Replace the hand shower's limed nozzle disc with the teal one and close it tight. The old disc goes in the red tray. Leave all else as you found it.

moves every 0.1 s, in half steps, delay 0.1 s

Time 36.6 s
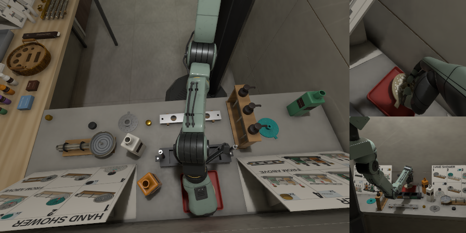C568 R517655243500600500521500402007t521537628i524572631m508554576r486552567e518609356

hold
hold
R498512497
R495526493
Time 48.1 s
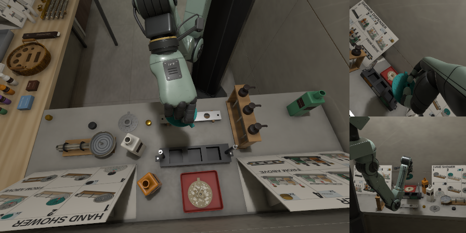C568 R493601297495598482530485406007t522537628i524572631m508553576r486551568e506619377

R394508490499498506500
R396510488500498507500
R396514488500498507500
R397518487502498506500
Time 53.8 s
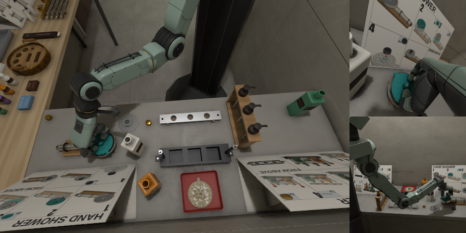C568 R418655290501600500437501422018t522531629i523582631m508553589r486548580e492614377

R503500500501564502500
R503500500501564502500
R502500499501564502500
R502500499501566502500
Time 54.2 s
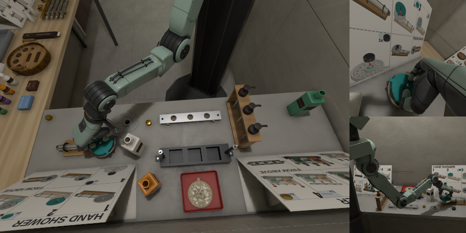C568 R418655290501600499408500461018t522531629i523582631m508553589r486548580e496614372

R503500500503568500500
R503500500503570500500
R503500500503572500500
R503500500500552497500
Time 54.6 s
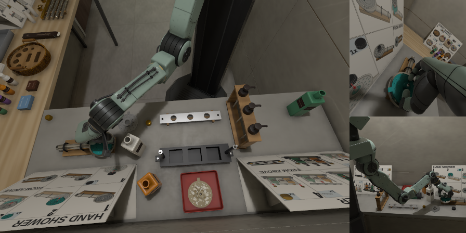C568 R418655290500600499401500513018t522531629i523582631m508553589r486548580e494607361

R498502501495524493500
R500506503491506491500
R500506503491500491500
R498506501495498493500
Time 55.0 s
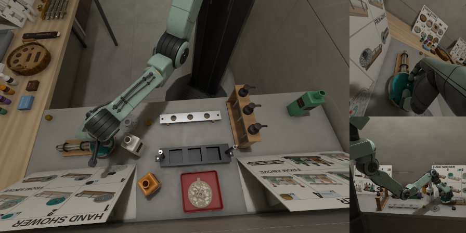C568 R419656290505600494405506530018t522531629i523582631m508553589r486548580e493606361

R500502500498500497500
hold
R500500500i500499500
Rt500504500i500496500
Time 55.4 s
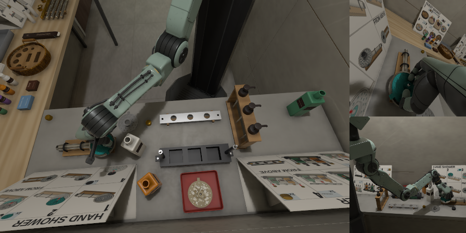C568 R419656290507599492405509530018t522531629i523582631m508553589r486548580e492606361

Rt500505500i501495500
Ri501495500
Ri501495500
Rt500502500i500495500
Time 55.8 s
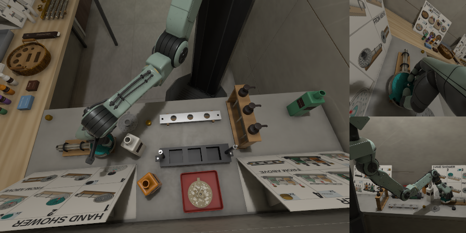C568 R419656290507599493405509530010t522535629i524575631m508553589r486548580e492606361

Rt500498500i500495500
Rt500500499i500498498
Rt501505497i501494496m500500497r500500497
Rt501510496i502491495m500500496r500500496
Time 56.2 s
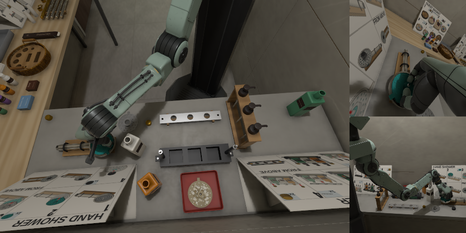C568 R418656290507599492405509530008t522536628i524573630m508553588r486548579e492606361

Rm500500496
Rt501510497i502490496m500500496r500500497
Rt500506498i501492497m500500496r500500497
Rt500503499i500495498m500500496r500500497
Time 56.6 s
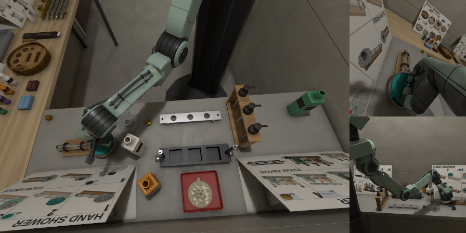C568 R419656290507599493405509530007t523537628i524573630m508553583r486548575e492606361

Rt500503499m500500496r500501497
Ri501495498m500500496r500501497
R500498500502500503500m500500497r500501497
R502494499506500505500m500501497r500501497
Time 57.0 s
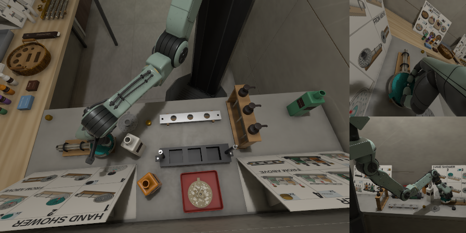C568 R419656290506600493405508530007t522537628i524573631m508553578r486549571e492606361

R503490498510500507500
R500490497511498509500
R499494498507480507500r500502499
R499496498502450503500
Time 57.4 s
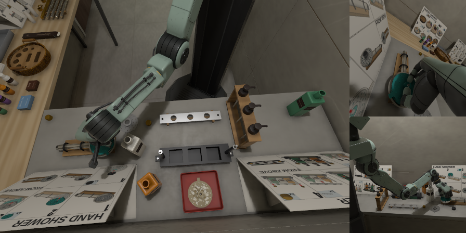C568 R419655290501600500404501528008t522537628i524573631m508554576r486550568e494606360

R498498501500432500500
R498498501497428500500t500504498i501494497
R497500500497430500500t500506498i501493496
R497502500498434501500t501507497i502491495
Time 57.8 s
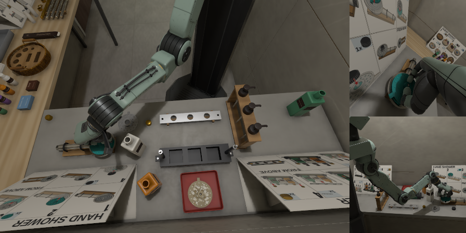C568 R418654290500600500402500478007t522537628i524573631m508554576r486552567e496613371

R499500498500436500500t501508496i502490495
R499500498499436498500t501510496i502489495
R499500498497436500500t501509497
R499500498497436500500
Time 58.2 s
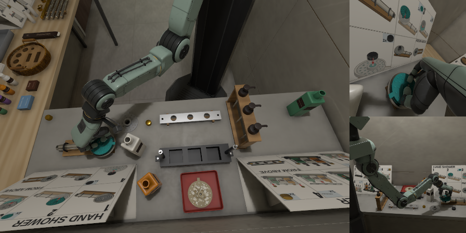C568 R418654290500600501425500434007t522537628i524572631m508554576r486552567e493614376

R499500498499436498500
R499500498499436498500
R500500500499436498500
R499500498499434498500
